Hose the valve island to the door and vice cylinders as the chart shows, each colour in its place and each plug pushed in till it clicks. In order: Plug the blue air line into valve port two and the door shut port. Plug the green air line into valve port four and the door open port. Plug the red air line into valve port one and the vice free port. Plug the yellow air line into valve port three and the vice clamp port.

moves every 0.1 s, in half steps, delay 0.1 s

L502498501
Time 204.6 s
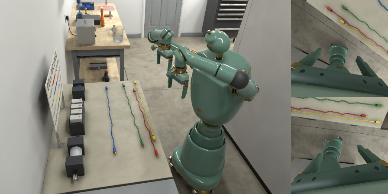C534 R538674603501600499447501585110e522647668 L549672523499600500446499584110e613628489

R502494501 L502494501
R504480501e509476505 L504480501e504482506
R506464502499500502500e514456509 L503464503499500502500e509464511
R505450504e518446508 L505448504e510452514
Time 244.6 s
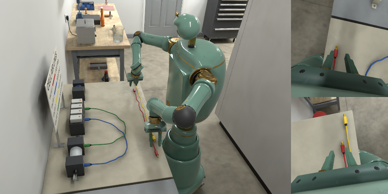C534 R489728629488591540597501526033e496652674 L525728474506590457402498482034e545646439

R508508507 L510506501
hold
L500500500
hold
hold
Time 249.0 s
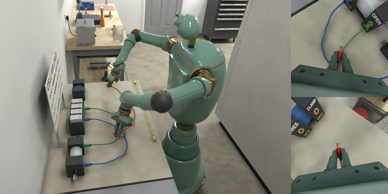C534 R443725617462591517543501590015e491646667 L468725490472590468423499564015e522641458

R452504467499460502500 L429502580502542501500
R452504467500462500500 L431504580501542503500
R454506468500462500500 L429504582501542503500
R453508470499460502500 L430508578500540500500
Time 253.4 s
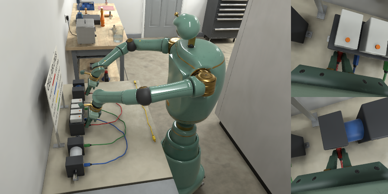C534 R407733601458590490480501598015e482657647 L422733517457590492479499598015e506657490

hold
L502498501
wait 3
R506500500501500498519 L502498501500500500519
hold
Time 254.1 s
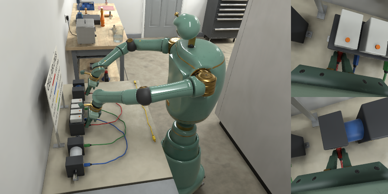C534 R407733601458590490480501598016e483657647 L422733517457590492479499598015e506657491

hold
R502498501
hold
R506490502 L508490501
R509476503 L516476503
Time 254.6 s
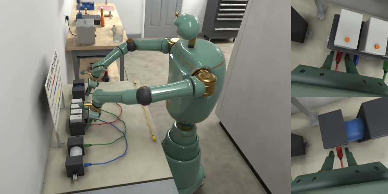C534 R408733601459591490480501598034e483657647 L422733517458590492479499598034e506657491

R524458510500510500500 L530460504500490500500
R541446516500524500500 L546450503500474500500
R555456531500534500500 L563458496500464500500
R563478544500538500500 L576480487501462498500
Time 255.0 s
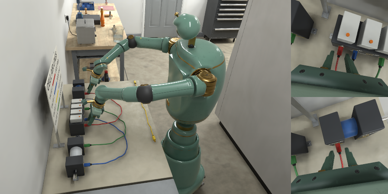C534 R413726603458591494487501599034e484651652 L427726518458590489472499596034e507650486

R567496552500538500500 L581496485501462498500
R570502555500538500500 L585500484501460498500
R573502558501538498500 L587500485500460500500
R573502558501538498500 L587504485500462500500
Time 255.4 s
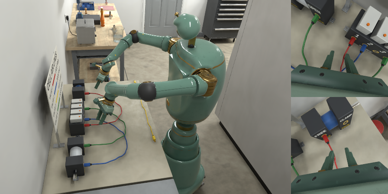C534 R426723612457590504514502599034e488646663 L443723515463590478447498585034e509643479

R572500556500538500500 L585504484501462498500
R572502556500538500500 L585504484501460498500
R572502556501538498500 L585502484499460497500
R572502556501538498500 L587500487499462497500
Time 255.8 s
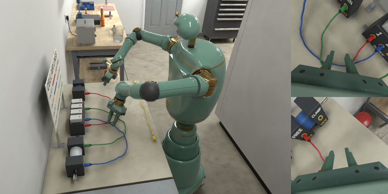C534 R441723624460590515540502592034e494645673 L461724511470590470426498567034e512640475

R574502556501540498500 L589500487499462497500
R573502554501538498500 L586502489500462500500e508508484
R575502554501538498500 L589502487500460500500
R573502552503538499500 L589504487501460498500
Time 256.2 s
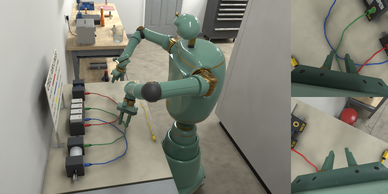C534 R455724635466591525563502578034e501645681 L479724508479590462411498545034e513639471

R573500554502540501500 L591504486499460497500
R573502554500538500500 L591504486499460497500
R573502554501538498500 L589502487501462498500
R575502554501538498500 L587502491501462498500
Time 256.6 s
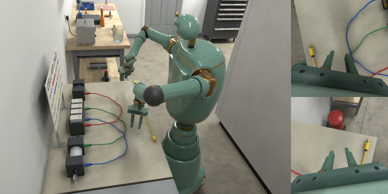C534 R470724646474591533581502558034e510646689 L498725506490590458402498518034e516641467

R571506551503538499500 L583508490498462499500
R572514549501538498500 L584514488498460499500
R560522541500532500500 L569520489501466498500
R547524530500526500500 L553524492501474498500
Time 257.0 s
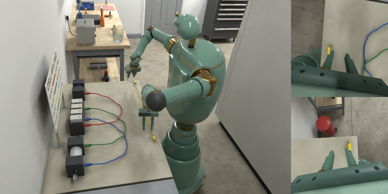C534 R485726656484591539594502534034e521649696 L516726503502590457400498491034e518646463

R527518515503516499500 L530518497500484500500
L513510500
hold
hold
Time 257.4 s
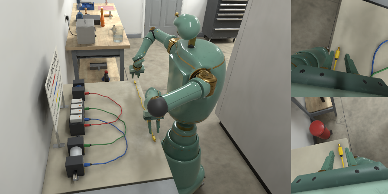C534 R491729661490591541598501522034e525650698 L523730503508591458402498478034e520651461

R500502500 L500502500
R502520501 L500516500
R501540503 L502534501501502498500
R501552503 L504548501e500538506
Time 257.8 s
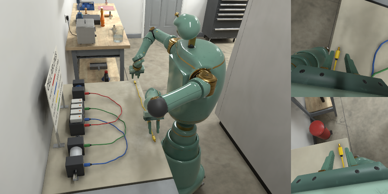C534 R491731661490591541598501522034e524651697 L523732503508591458402498478034e520652461

R499552502497502501500 L502552501500502500500e502542507
R500538500 L502540501
R502520501500500500500 L500522500
R502508501
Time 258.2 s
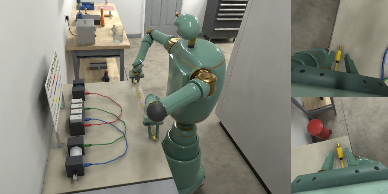C534 R491741661490591541598501521034e520653695 L524741503508590458402499479034e520659462

hold
hold
R500500500500500500466 L502500501500500500466
hold
